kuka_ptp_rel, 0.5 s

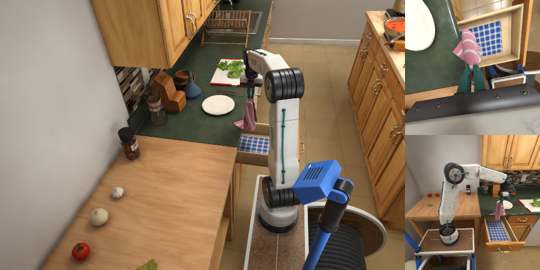R joints 70 11 96 0 72 20, 426 -543 1119, 0 0 -100, -100 0 0, 7. Camera 305 666 1924, 24 -71 -66, -96 -26 -8

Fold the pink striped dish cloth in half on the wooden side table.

PTP_REL {A1 -0.22, A2 -1.55, A3 -6.02, A4 0.00, A5 7.56, A6 0.20}
GRIP(7.6)
